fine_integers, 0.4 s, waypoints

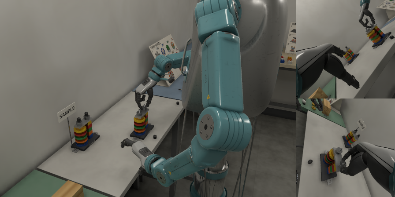R 347 -73 130, 0 0 -100, 75 66 0, 10, tips 7 28 124, 21 62 125, 7 45 69. L 274 250 82, 55 -33 -77, -66 40 -64, 96, tips 15 12 123, 21 -106 124, 4 -106 125. Base. Camera -36 970 710, 30 -85 -44, -94 -33 0
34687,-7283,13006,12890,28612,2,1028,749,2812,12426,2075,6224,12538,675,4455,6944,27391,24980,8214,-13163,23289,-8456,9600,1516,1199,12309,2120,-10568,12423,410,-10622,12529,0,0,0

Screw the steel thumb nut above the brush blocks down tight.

34685,-7279,13026,12902,28605,-2,1335,1451,2457,12444,1526,6633,12559,674,4452,6867,27385,24980,8215,-13162,23289,-8455,9600,1516,1196,12310,2121,-10564,12425,410,-10618,12530,-11,5,0
